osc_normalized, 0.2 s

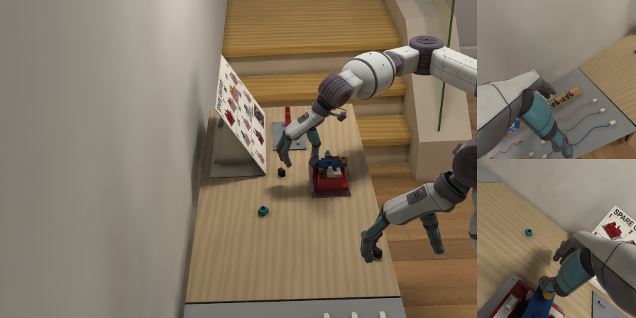R 784 -306 95, 0 0 -100, 99 12 0, 52, tips 44 26 152, 34 98 154, 9 99 154. L 614 435 348, 0 0 -100, -100 0 0, 119, tips 21 14 152, 30 -130 154, 6 -130 154. Base. Camera 875 1466 1257, 5 -84 -54, -100 -2 -7

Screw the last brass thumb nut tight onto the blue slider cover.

[-0.041, -0.029, 0.002, 0.000, 0.000, 0.000, 0.00, -0.027, -0.019, -0.005, 0.000, 0.000, 0.000, 0.000, 0.000, 0.000, 0.000, 0.000, 0.000, 0.000, 0.000, 0.000, -1.00, 0.000, 0.000, 0.000, 0.000, 0.000, 0.000, 0.000, 0.000, 0.000, 0.000, 0.000, 0.000]
